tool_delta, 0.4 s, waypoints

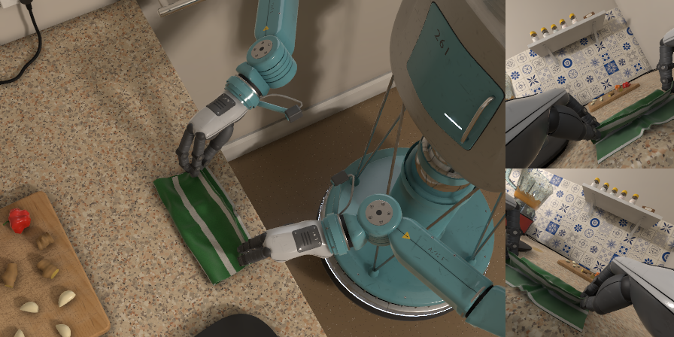R -47 1159 567, -32 78 -54, -71 -57 -41, 0, tips 12 40 125, 19 49 125, 4 49 125. L 41 1159 417, -64 77 2, 71 57 42, 0, tips 15 -39 126, 23 -49 125, 5 -50 127. Camera 2094, 4 90 44, 100 -4 0

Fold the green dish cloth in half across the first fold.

R499489505500500500501t505520493i500488495m500494497 L497510505t502477492i497513495m500509496
